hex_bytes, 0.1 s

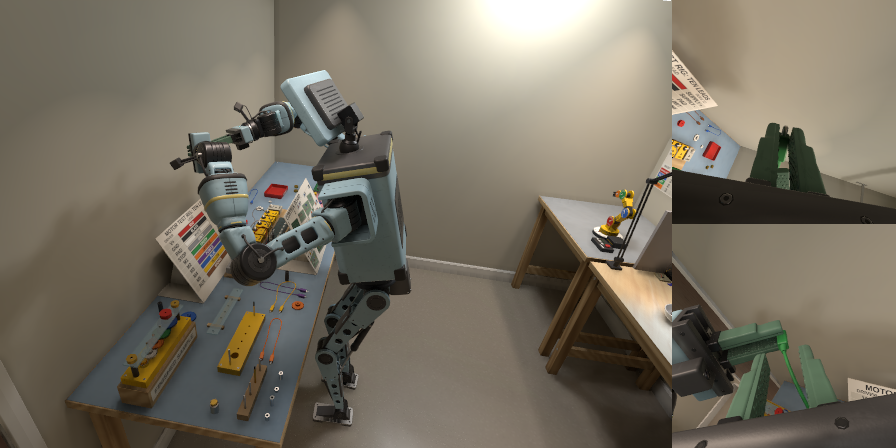R -366 397 1149, -80 24 -54, -49 24 84, 30. L -414 404 1106, -58 25 78, -12 -97 22, 11. Base. Camera 995, 4 49 87, 100 -8 0

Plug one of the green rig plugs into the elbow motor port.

8097FA8717FC8017EDBA3800800800800800800FFF800800800
